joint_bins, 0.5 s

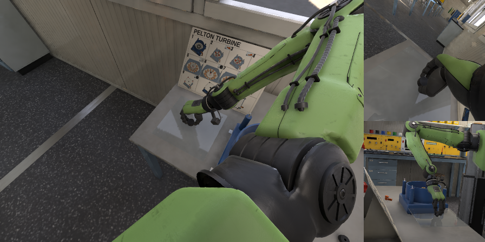R joints -51 107 126 -18 84, 372 -295 75, -1 0 -100, 87 49 0, 24, tips 14 27 124, 24 65 125, 6 66 125, -10 43 56. Torso joints 648. Base. Head -37 57. Camera 106 -43 649, 43 -33 -84, -61 -80 0

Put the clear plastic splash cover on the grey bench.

128 128 128 128 128 23 128 128 128 128 128 128 128 128 128 128 128 128 92 128 128 128 128 128
